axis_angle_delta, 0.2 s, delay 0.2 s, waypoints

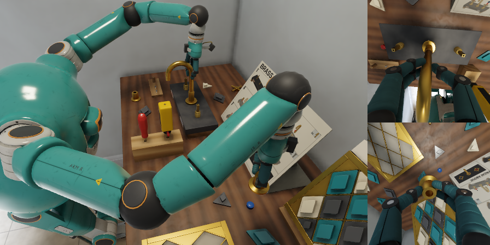R 586 -365 232, -1 0 -100, 50 87 0, 20, tips 0 -20 145, 12 14 146, -12 20 146. L 554 194 204, -9 3 -99, 3 -100 -3, 9, tips 0 12 145, 12 -14 145, -12 -15 147. Base. Camera 348 -658 692, 15 74 -65, 98 -21 -2

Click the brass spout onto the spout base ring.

right position: -0.2 0.0 -0.1; rotation: -0.37 -0.69 -0.62 0.7; gripper: 0.6; thumb: 0.0 2.5 -1.2; index: 0.0 -1.5 -0.6; middle: 0.0 -2.4 -1.0
left position: -0.2 0.0 -0.2; rotation: -0.14 -0.96 0.26 0.9; gripper: 0.0; thumb: 0.0 -2.6 -1.4; index: 0.0 2.0 -0.8; middle: 0.0 2.1 -1.0
base: 0.0 0.0 0.0
